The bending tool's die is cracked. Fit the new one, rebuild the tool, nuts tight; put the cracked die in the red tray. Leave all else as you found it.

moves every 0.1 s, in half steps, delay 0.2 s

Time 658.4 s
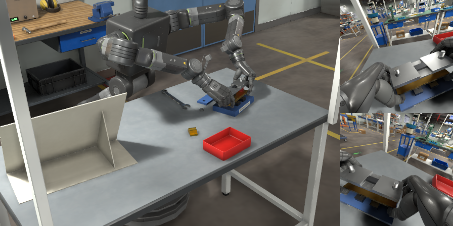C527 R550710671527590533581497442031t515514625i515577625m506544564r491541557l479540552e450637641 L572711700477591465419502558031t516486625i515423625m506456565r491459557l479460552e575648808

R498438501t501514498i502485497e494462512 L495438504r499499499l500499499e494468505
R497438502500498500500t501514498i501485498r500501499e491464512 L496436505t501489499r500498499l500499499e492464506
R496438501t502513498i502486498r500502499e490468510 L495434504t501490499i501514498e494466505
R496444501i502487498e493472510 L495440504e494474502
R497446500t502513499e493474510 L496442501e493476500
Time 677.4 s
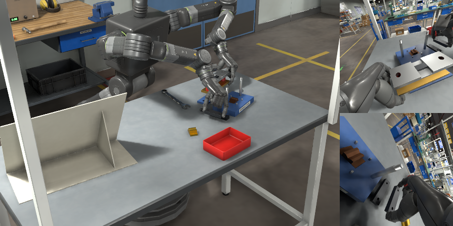C527 R537713655479594472581501442050t515502625i515591626m506545562r490543556l478541551e463636647 L556712730475591467420499560032t515487624i514424625m506455563r490456556l478458551e569650835

hold
hold
R498498501t501529498i501473499
Rt501519500i501484501m500500502
Rt500505502i500498502m500499506r500498502l500500501
R497496500t500492500i500507500m500498508r500499504l501498502 Lt503487499i502513498
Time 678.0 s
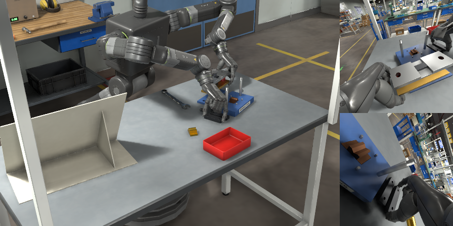C527 R537717656479594472581501442050t515503625i515591626m506545562r490543556l478541551e464639647 L556712730475591467420499559032t515487624i514424625m506455563r490456556l478458551e569650835

Rt500490499i500511498m500499508r500497507l500499504
Rt500489498i500510497m500500506r500499507l500498507
Rt500491498i500507498
Ri500503499r500500502
Rr500500502l501500502
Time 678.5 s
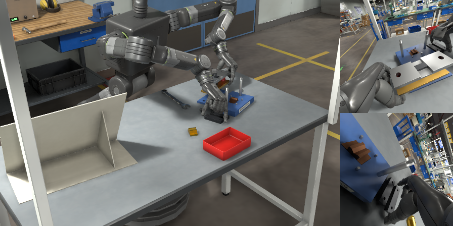C527 R537717656479594472581501442066t515492624i515604624m506543573r490540564l478539557e464639647 L556712730475591467420499560032t516487624i514424625m506455563r490456556l478458551e569650835

hold
R497490500 Lt502485498
R499478498
R499464498
R499454498 Lt502486499i502514498
R497460500
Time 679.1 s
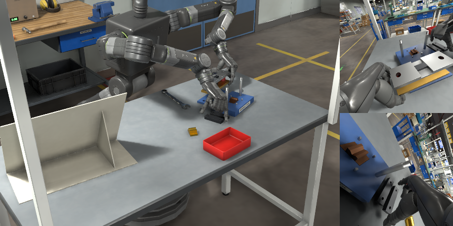C527 R537714655479594472581501442071t515488623i515606624m506543574r490540566l479539560e464638647 L556712730475591467420499560032t516487624i514424625m506455563r490456556l478458551e569650835

hold
hold
R497498500
hold
R497492500t500502501i500497501
R497462500t500508501i500492502e495480506
